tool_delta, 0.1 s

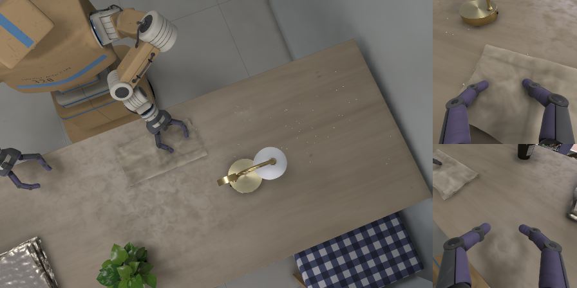R -593 1101 74, 62 70 -36, -51 0 -86, 50, tips 0 -33 146, 0 33 146. L -140 1173 207, 53 68 -50, -69 1 -72, 60, tips 0 39 146, 0 -37 146. Camera 1937, 0 99 17, 100 0 0

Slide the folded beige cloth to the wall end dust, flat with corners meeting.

R500500500500500500501t500500500i500500500 L505470511501501500501t500499499i500498500
